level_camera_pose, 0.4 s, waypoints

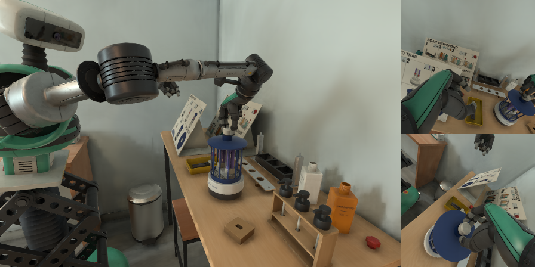R 95 201 654, 0 100 1, -38 -1 92, 29, tips 15 25 125, 24 70 126, 6 67 125, -10 40 66, -21 39 59. L -120 116 907, 52 64 -57, -74 0 -67, 17, tips 15 -25 124, 16 -69 125, 7 -43 74, -10 -40 66, -22 -39 60. Camera 442, 0 31 95, 100 0 0
R524550414500600501462499592029t500500500i500500500m500500500r500500500l500500500 L470529477552564443426500433017t500500500i500500500m500500500r500500500l500500500

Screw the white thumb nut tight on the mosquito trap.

R524550414499600500486500599008t501510498i499492498m500496498r500500498l500500498 L470529477551564443425500433016t500499500m499500500r500500499l500501499
